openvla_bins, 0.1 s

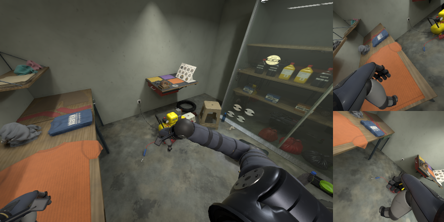R -7 181 586, 0 83 56, -56 -47 68, 52, tips 15 13 124, 21 80 125, 4 81 125, -12 81 122, -27 83 109. L -401 335 363, 0 82 57, 56 47 -68, 52, tips 15 -13 124, 21 -80 125, 4 -81 125, -12 -81 122, -28 -83 109. Base. Head -34 34. Camera 1544, 0 -82 -57

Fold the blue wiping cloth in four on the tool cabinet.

128 128 128 128 128 128 140 128 128 128 128 128 128 128 128 128 128 128 128 128 128 128 128 128 128 128 128 128 140 128 128 128 128 128 128 128 128 128 128 128 128 128 128 128 128 128 128 128 128
